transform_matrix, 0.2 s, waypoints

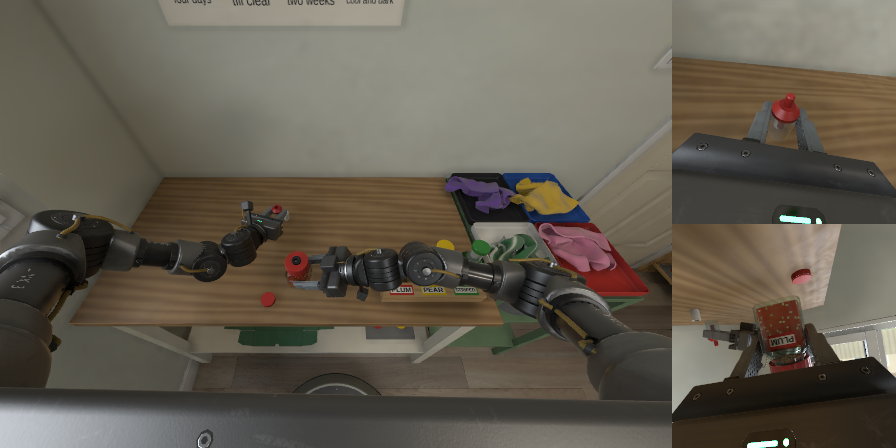R 411 89 118, 17 88 -44, -98 19 0, 58. L 649 201 76, 90 -26 -34, -28 -96 0, 33. Base. Camera 126 1 680, 62 1 -79, 2 -100 0
right matrix: -0.082 -0.982 0.173 0.411 -0.432 0.191 0.882 0.089 -0.898 -0.002 -0.439 0.118; gripper: 0.058
left matrix: 0.330 -0.277 0.902 0.649 -0.096 -0.961 -0.260 0.201 0.939 -0.001 -0.344 0.076; gripper: 0.033
base: 0.000 0.000 0.000

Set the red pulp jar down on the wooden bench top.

right matrix: -0.082 -0.981 0.176 0.411 -0.426 0.194 0.884 0.089 -0.901 -0.003 -0.434 0.119; gripper: 0.045
left matrix: 0.325 -0.278 0.904 0.632 -0.087 -0.960 -0.265 0.208 0.942 0.008 -0.337 0.044; gripper: 0.023
base: 0.000 0.000 -0.001
